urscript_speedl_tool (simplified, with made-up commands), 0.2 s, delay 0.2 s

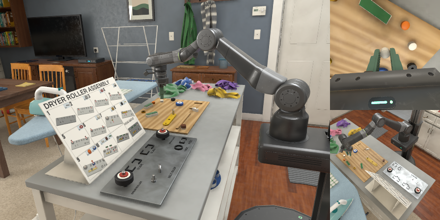R -36 413 1450, 0 100 0, -14 0 99, 22. Base. Camera 484, -1 33 94, 100 4 0

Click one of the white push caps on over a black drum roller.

speedl(in_tool([0.075, -0.267, -0.018, 0.00, 0.00, 0.00]), a=5)
rq_move(253)
set_base([0.000, 0.000, 0.00])
